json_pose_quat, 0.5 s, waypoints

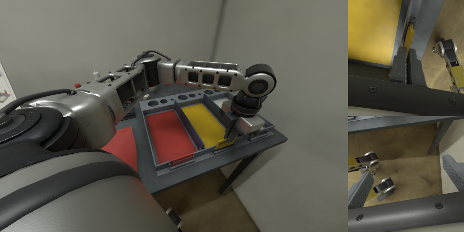R 378 -172 1046, 20 51 -84, 93 -36 0, 110. L 417 84 899, 0 0 -100, -47 -88 0, 4. Base. Head 42 42. Camera 102 56 1227, 55 50 -67, 67 -74 0
{"right": {"position": [0.378, -0.172, 1.046], "rotation": [0.161, -0.791, -0.540, -0.236], "gripper": 0.110}, "left": {"position": [0.417, 0.084, 0.899], "rotation": [0.001, 0.970, -0.245, 0.001], "gripper": 0.004}, "base": [0.000, 0.000, 0.000], "head": [0.733, 0.733]}

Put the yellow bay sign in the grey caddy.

{"left": {"position": [0.418, 0.083, 0.889], "rotation": [-0.001, 0.970, -0.245, -0.005], "gripper": 0.000}}
